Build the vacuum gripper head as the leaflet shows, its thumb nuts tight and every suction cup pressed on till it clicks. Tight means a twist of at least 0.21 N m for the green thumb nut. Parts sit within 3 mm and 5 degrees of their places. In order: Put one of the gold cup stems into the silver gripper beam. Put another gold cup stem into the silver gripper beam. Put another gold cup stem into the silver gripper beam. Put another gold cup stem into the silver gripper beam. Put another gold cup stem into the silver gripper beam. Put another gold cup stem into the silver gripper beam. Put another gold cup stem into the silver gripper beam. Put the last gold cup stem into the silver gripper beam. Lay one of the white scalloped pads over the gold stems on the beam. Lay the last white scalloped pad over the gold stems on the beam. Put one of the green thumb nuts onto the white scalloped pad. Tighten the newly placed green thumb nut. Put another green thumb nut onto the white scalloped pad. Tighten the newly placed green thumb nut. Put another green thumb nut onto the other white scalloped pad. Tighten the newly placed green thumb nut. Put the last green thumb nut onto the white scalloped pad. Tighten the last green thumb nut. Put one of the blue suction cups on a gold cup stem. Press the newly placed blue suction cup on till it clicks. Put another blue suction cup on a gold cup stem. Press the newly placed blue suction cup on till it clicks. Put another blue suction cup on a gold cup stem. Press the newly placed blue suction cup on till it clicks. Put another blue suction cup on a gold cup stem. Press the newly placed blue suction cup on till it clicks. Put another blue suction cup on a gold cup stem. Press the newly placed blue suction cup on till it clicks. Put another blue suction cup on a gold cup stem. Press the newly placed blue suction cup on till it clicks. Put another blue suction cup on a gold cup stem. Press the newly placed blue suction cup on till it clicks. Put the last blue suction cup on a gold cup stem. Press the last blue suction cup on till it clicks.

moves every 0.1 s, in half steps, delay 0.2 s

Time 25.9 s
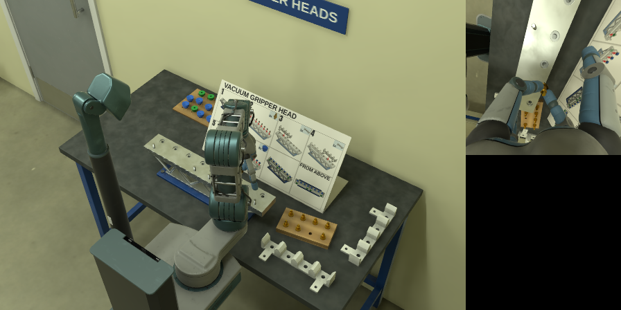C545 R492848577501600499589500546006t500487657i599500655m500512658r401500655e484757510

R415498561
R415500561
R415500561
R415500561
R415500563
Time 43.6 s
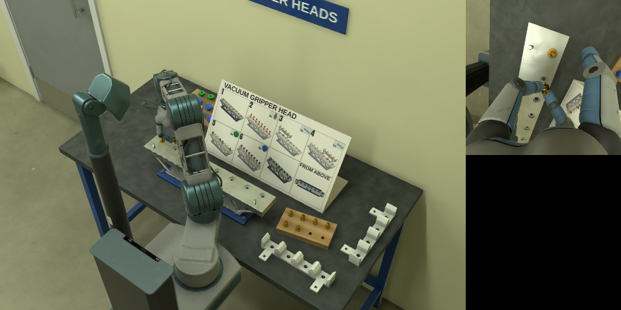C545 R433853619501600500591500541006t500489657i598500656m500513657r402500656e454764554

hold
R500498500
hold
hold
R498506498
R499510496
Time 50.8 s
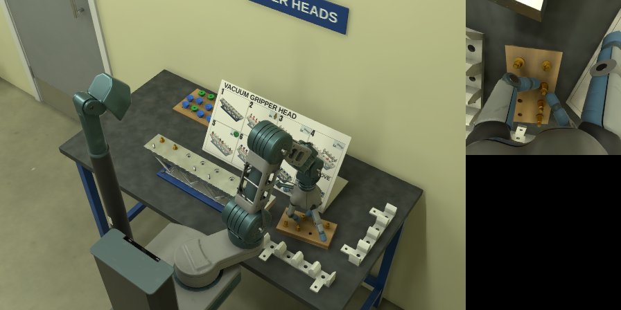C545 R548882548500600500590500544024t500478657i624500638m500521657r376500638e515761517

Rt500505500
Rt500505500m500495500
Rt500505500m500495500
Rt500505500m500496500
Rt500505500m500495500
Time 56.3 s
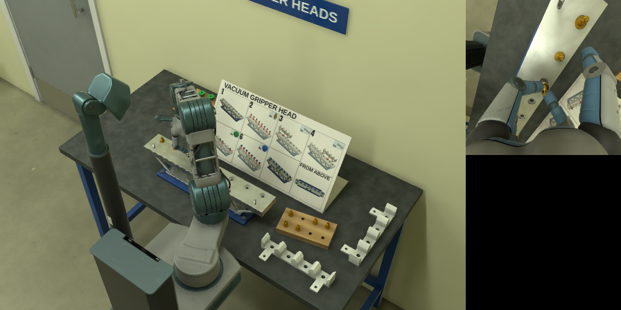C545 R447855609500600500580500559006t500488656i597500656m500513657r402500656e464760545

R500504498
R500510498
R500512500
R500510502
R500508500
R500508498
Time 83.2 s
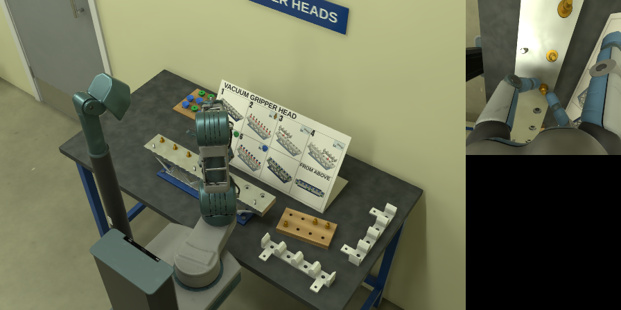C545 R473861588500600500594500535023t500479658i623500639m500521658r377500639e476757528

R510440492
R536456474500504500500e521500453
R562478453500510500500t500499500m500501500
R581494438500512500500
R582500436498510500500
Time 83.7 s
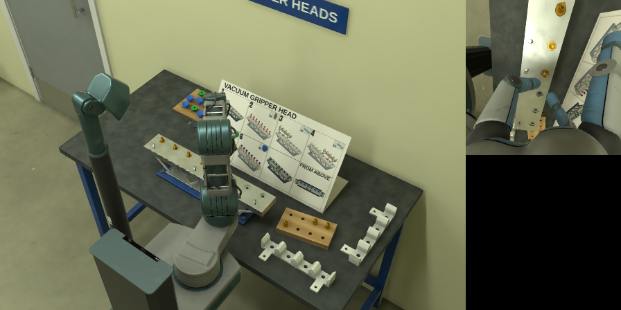C545 R477848585500600501594500533023t500479658i624500638m500521658r376500638e478757519

R580500436498510500500
R582500436498510500500t500499500m500501500
R584500437498510500500
R583500439498510500500
R582500436500512500500
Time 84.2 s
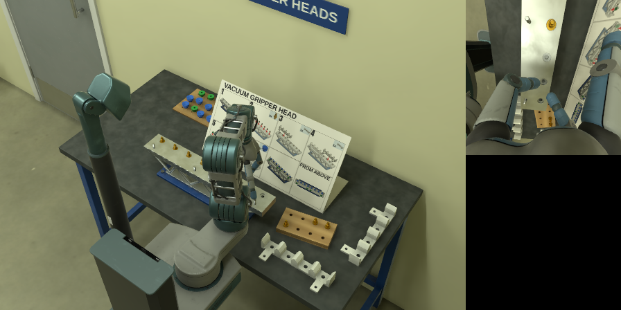C545 R499848568500600500597500524025t500478658i624500638m500522658r376500638e483758503

R582500436500512500500t500499500m500501500
R584500437498510498500
R583504439498510498500
R576522443500510500500
R564542451500510500500
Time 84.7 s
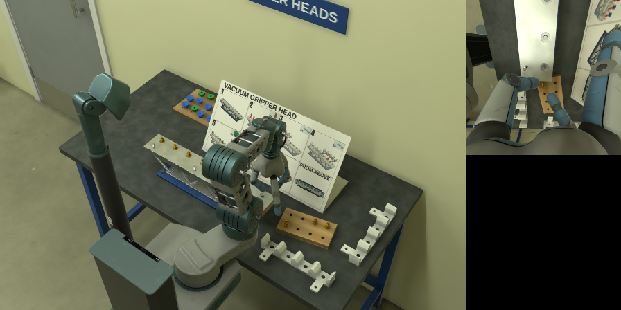C545 R521848551500600500599500515027t500477658i624500638m500523658r376500638e485759494

R543566468
R523582484
R507586493
R502582500e554498535
R498566502e556500525
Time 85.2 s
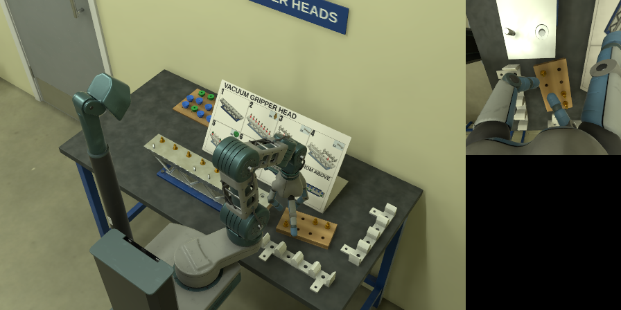C545 R533863542499600500600501510028t500477658i624500638m500523658r376500638e492757498

R498550498t500501500m500499500e545502519
R498538500e531504518
R500534502t500502499m500498499e525506519
R500530502t500501500m500499500e523506519
R500526500e519506516
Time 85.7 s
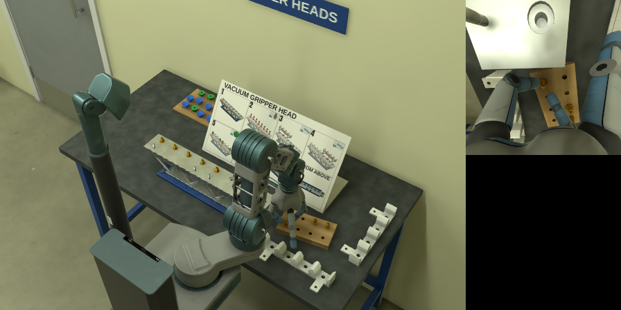C545 R533878542500600500600500510026t500477658i624500638m500523658r376500638e504757505

R500516500
hold
hold
hold
hold
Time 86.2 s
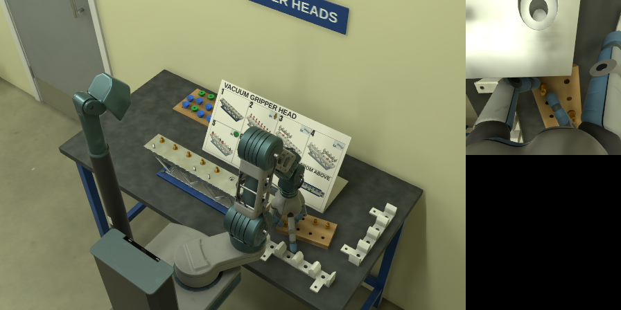C545 R533883542500600500600500510025t500478658i624500638m500522658r376500638e508759509

Rt500506500m500495500
hold
Rt500506500m500494500
Rt500506500m500494500
Rt500506500m500494500
Rt500501500m500494500
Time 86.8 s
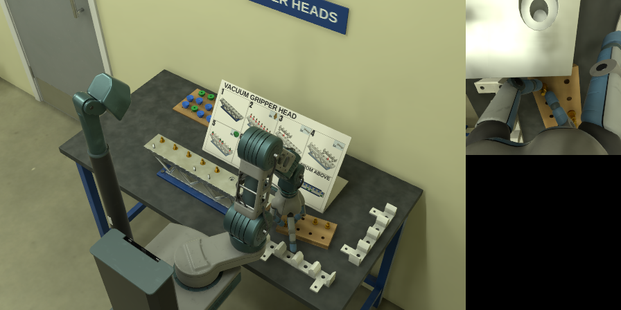C545 R533883542500600500600500510014t500484658i624500638m500517658r376500638e508759509

Rt500503499m500498499
Rt500507496i499500501m500491495r502500502
Rt500512493i496500504m500485491r506500505
Rt500514492i493500506m500481489r507500506
Ri493500506r507500505
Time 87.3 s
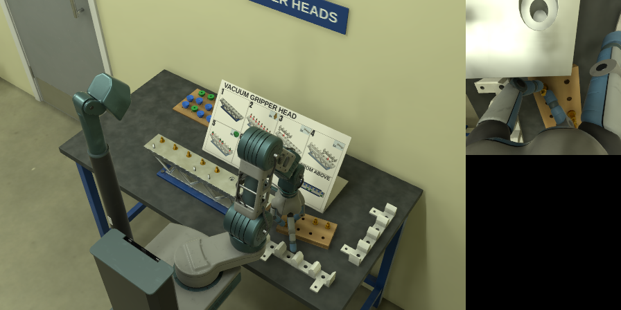C545 R533883542500600500600500510007t500487658i623500639m500513658r377500639e508759509

Ri493500506m500481489r507500505
Ri493500505r507500505
Ri493500505r507500505
Rr507500505
Ri493500504r507500504
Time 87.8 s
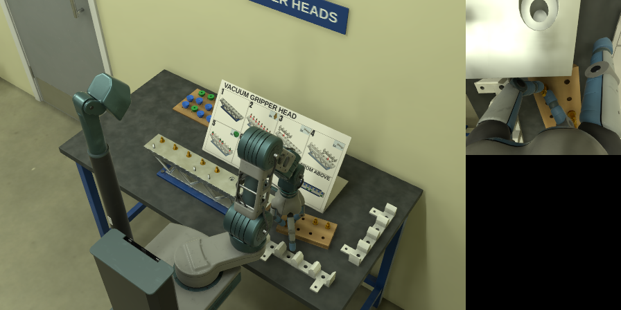C545 R533883542500600500600500510006t500488657i613500647m500513658r387500647e508759509

R500494500t500512494r507500504
R500486500i494500503r508500504
R500480500i494500503e494496480
R500480500i494500503r506500503e494498477
R500476498i494500503e493498474
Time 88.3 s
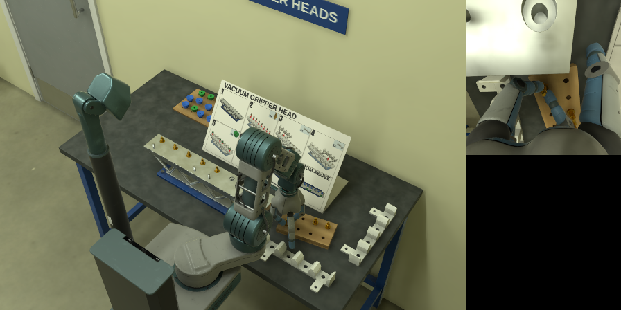C545 R533881542500600500600500510006t500488657i604500652m500513658r398500653e507758508

R500470500e492498470
R500456500e490496457
R500438500e484496446
R500420500e475496442
R500406500e470498443
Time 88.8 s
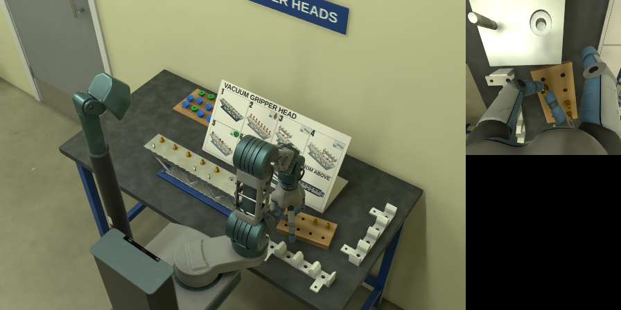C545 R533874542500600500600500510006t500488657i598500655m500513658r402500655e505757499

R490404508
R476410520498498500500
R454434536498492500500
R433466552498488502500
R421490562500486502500
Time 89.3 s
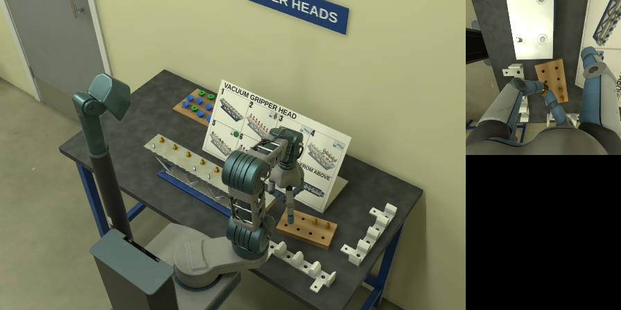C545 R531851544500600501599499510006t500488657i598500656m500513658r402500655e498757486

R416500565500486502500
R416500563500486500500m500480488
R417498561500488500500
R416498563500488500500
R418498564502486502500
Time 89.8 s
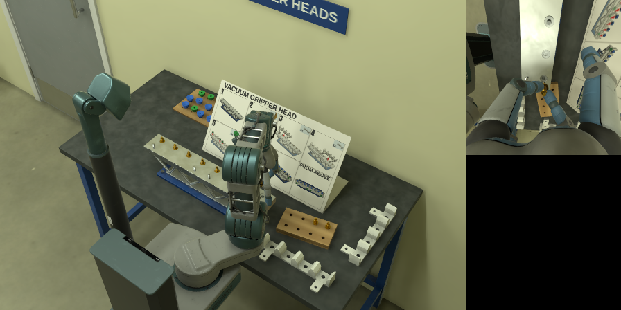C545 R509846560501600500597499523006t500488657i598500656m500513658r402500655e496757492

R423502559502486502500
R431504552502488500500
R447512541500492500500
R468526526500494500500
R488538512
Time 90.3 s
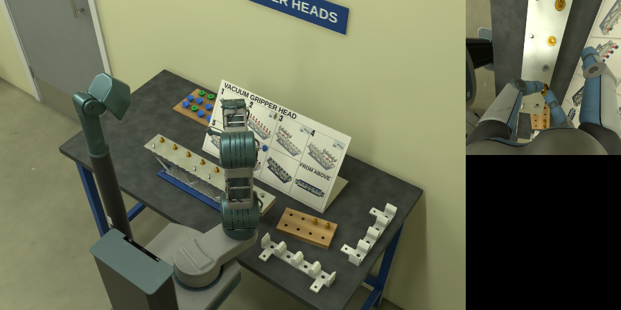C545 R489847575501600500594500533006t500488658i598500656m500513657r402500655e493757506

R498540502
R500530498
hold
R500502500
hold
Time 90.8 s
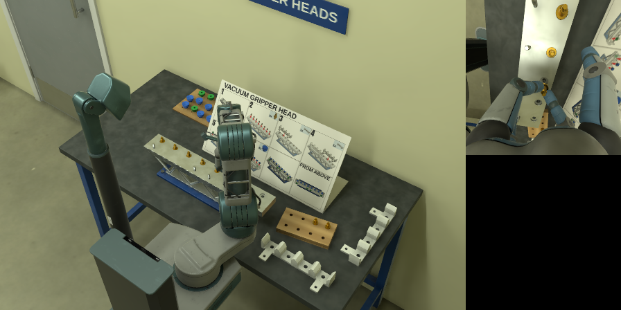C545 R487855578500600500594500535006t500488658i598500656m500513657r402500655e492757514

hold
hold
R500504502
R498510502
R498512502
R498510502
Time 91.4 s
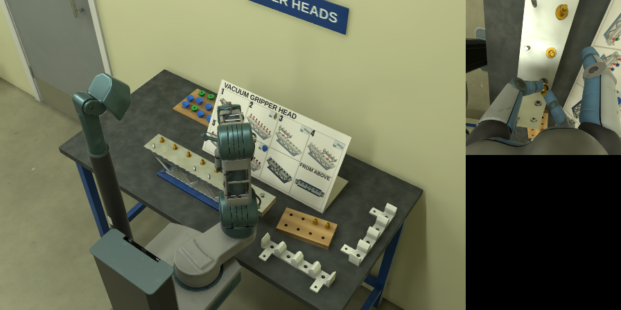C545 R486856578500600500594500535006t500488658i598500656m500513657r402500655e492757514

R500510500
R500510500
R500510498
R500510500
R500512500
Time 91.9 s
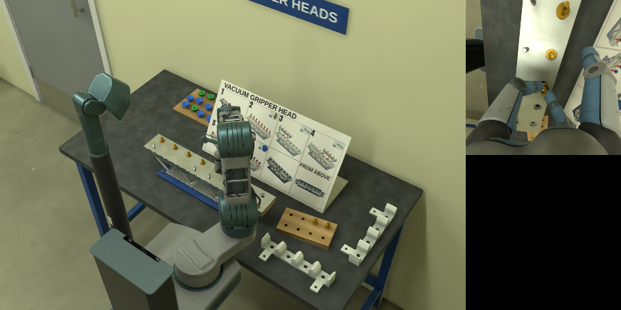C545 R486858578500600500594500535006t500488658i598500656m500513657r402500655e491757516

R500512500
hold
hold
hold
R500500500t500506497m500490494
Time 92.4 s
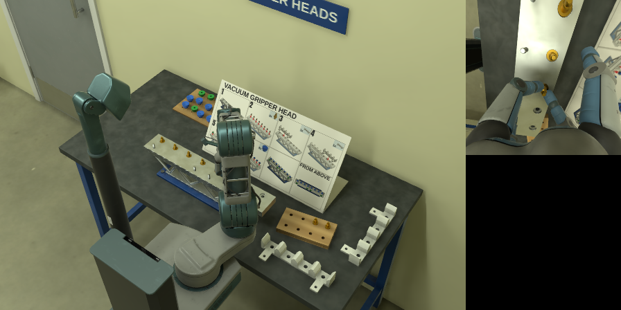C545 R486861578500600500594500535006t500488658i598500656m500513657r402500655e491757518

Rt500501500m500501500
Rt500498500m500502500
Rt500496500m500504500
Rt500491499i507500496m500507499r492500496
Ri516500490r483500491
Rt500495500i518500489m500504500r482500489
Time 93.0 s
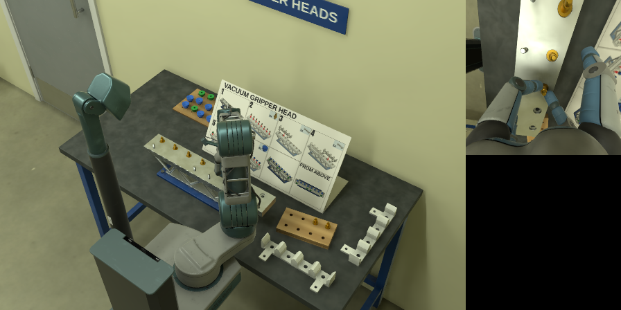C545 R486861578500600500594500535013t500485658i598500656m500516658r402500655e491757518

Ri517500489m500501500r484500489
Ri512500491
Ri508500493r494500495
Rr495500495
Rr496500496
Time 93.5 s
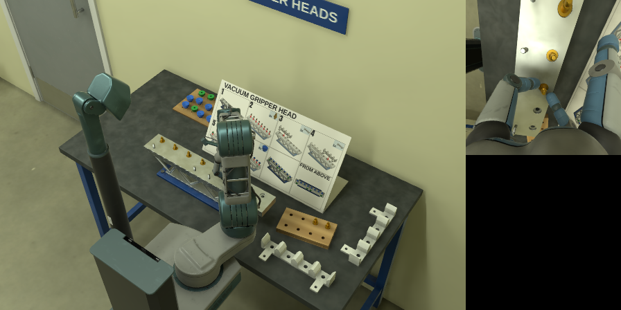C545 R486861578500600500594500535024t500478658i620500641m500521657r381500643e491757517

hold
R500498500i501500499
R500482500
R500462500
R503444496
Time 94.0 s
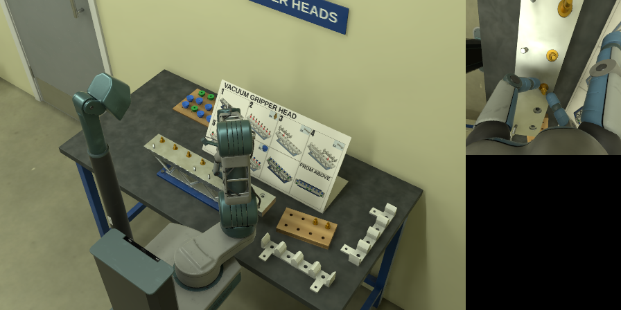C545 R486860578500600500594500535024t500478658i623500639m500521657r376500638e491757517

R514438492e513500464
R545456478500498500500
R579480462500496502500
R597494453498494502500
R599498454498494500500
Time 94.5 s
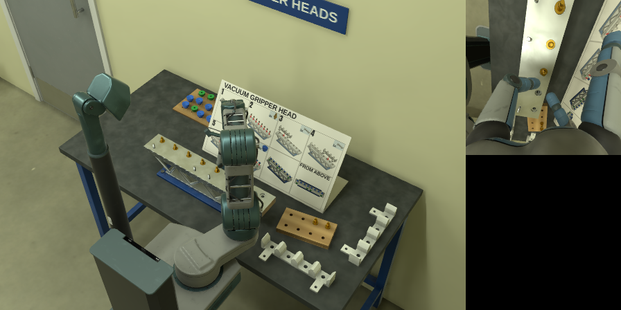C545 R492848575500600501593499536024t500478658i624500638m500521657r376500638e494757509

R597502453
R597502453500496500500t500499500m500501500
R597500453500494500500
R597500453500494498500
R596500455500496498500
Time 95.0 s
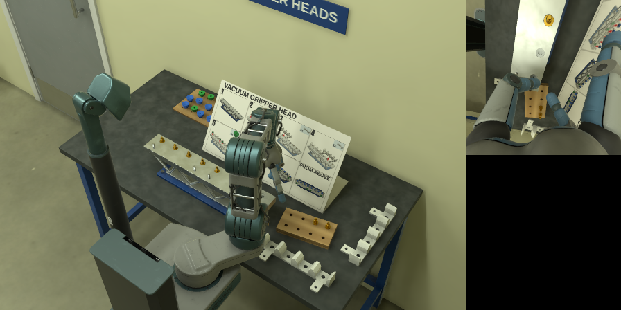C545 R518848563499600500591501541025t500478658i624500638m500522657r376500638e498757499

R596500457500496498500t500499500m500501500
R596502455498496498500
R594504455498496498500m500501500
R590516456500496500500
R581536461500496500500
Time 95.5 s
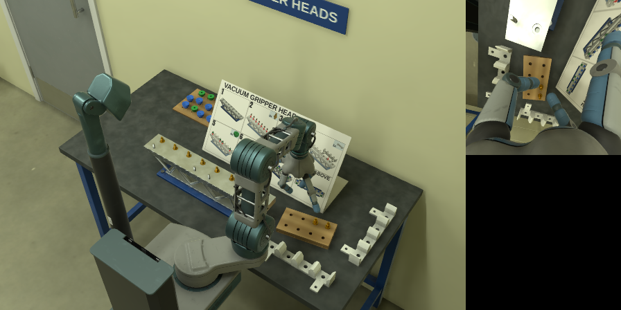C545 R543848551500600500589500545027t500477658i624500638m500523657r376500638e503757496

R558562473500496498500
R531580486
R511588496
R502586500e537518528
R500572502
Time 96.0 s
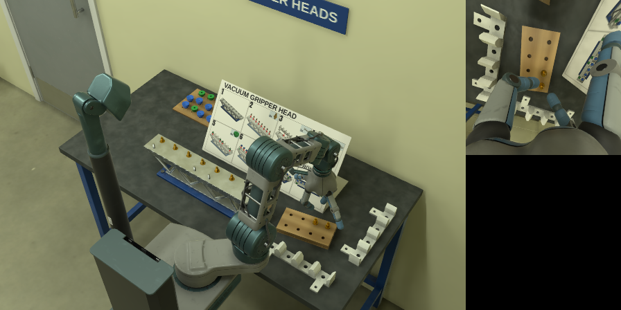C545 R558862543499600500588501548028t500477658i624500638m500523657r376500638e514759500

R498554500t500501500m500499500
R498540502
R498534502
R500530500
R498528500
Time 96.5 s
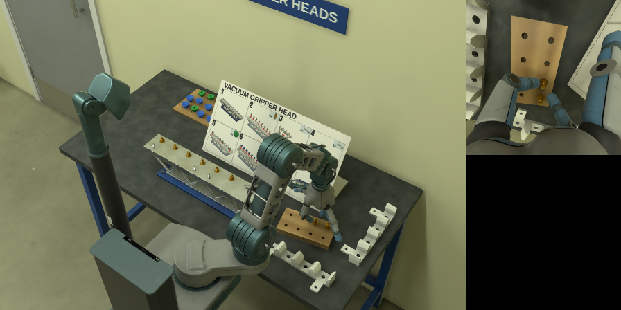C545 R559878544500600500588500548026t500477658i624500638m500523657r376500638e521763506

R498518500
hold
hold
hold
hold
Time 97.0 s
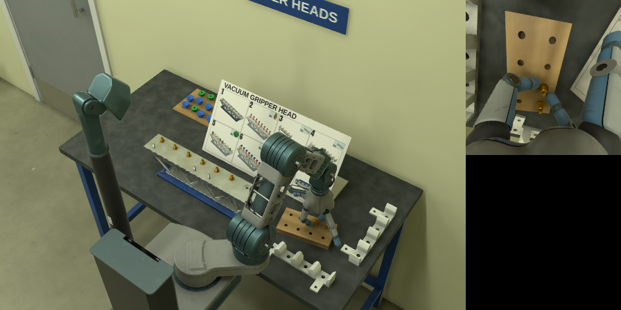C545 R558883544500600500588500548026t500478658i624500638m500522657r376500638e524765509

R502500500t500502499m500497499
Rt500506498i498500502m500492497r503500503
R502500500t500505500i500500499m500495500r499500500
hold
Rt500503501m500499502
Rt500504501m500497501
Rt500505500m500496500
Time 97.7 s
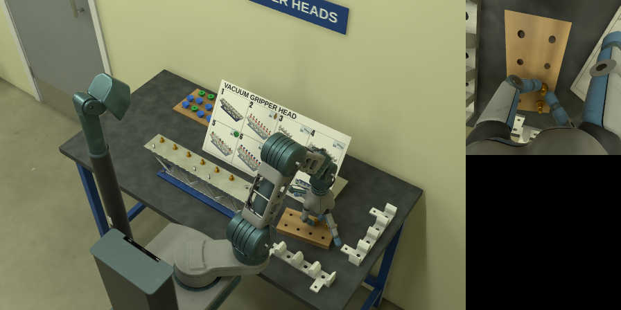C545 R559883544500600500588500548015t500483657i624500638m500517657r376500638e524765509

Rt500505500m500495500
Rt500501500m500495500
Rt500505497i499500501m500493496r501500501
Rt500509494i496500503m500487492r504500504
R500500500t500513492i493500506m500482488r507500506
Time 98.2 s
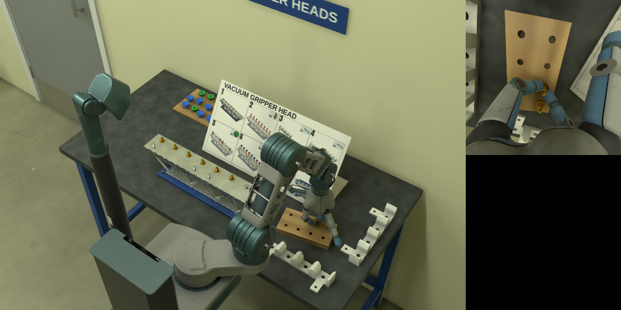C545 R559883544500600500588500548009t500486658i624500638m500514659r376500638e524765509

Ri493500506r507500506
Rt500511494i493500505r507500506
Ri493500505r507500505
Ri493500505r507500505
Ri493500505r507500505
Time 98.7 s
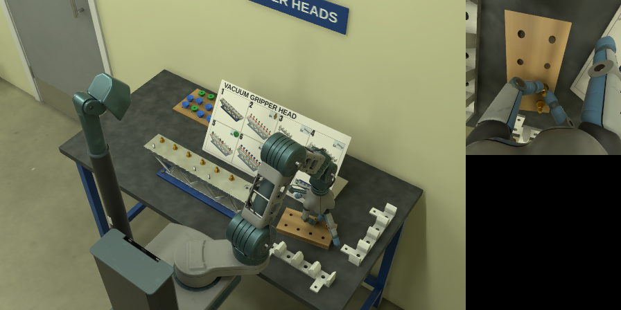C545 R559883544500600500588500548006t500488657i615500645m500513657r384500645e524765509

R500494500i493500505r507500505
R500486500i493500504r507500504
R500480500i494500503r503500502
R500480500
R500474500i495500503r502500501
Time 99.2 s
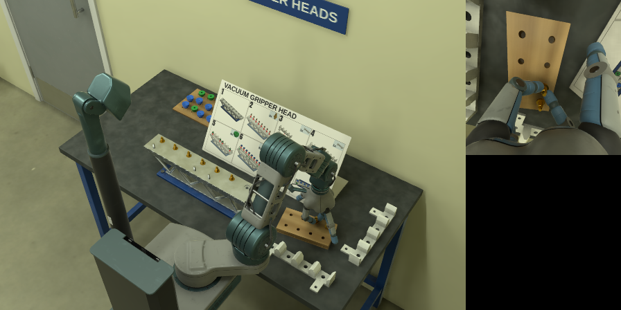C545 R559881544500600500588500548006t500488657i605500652m500513657r394500652e523765508

R500468500i494500503r501500501
R500452500
R500430500i498500501r501500500
R500410502t500511495i499500500r497500498
R500398502
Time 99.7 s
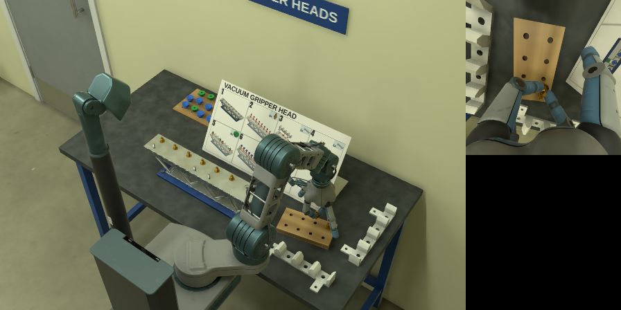C545 R559873544500600500588500548006t500488657i598500656m500513657r395500653e519762504

R484402507r501500500
R460416517498498502500
R433442528498496502500
R414472536500494500500t500511494r504500502
R401494538500492500500r505500502
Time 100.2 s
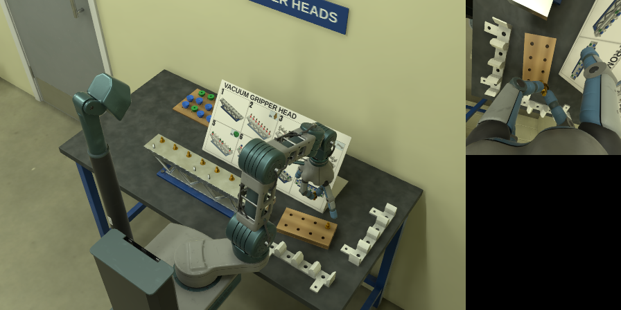C545 R554848546500600500587500549006t500488657i597500656m500513657r396500653e509758496

R399498539500492502500e477498493
R401500540500494502500r504500502
R401500540500494502500
R398500541500492502500
R400500542500492502500
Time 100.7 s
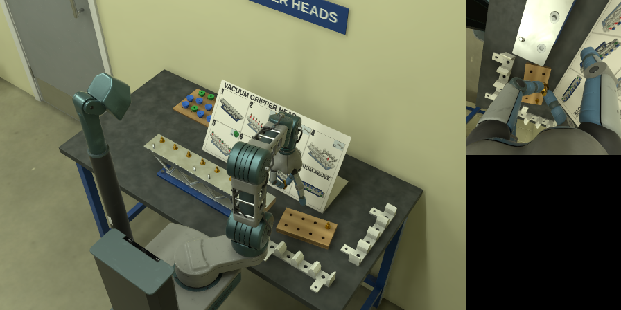C545 R528846556501600500584499554006t500488657i597500656m500513657r401500655e500757494

R407502539500494502500
R414504534500494502500
R432512528500494502500
R458526516
R480538508
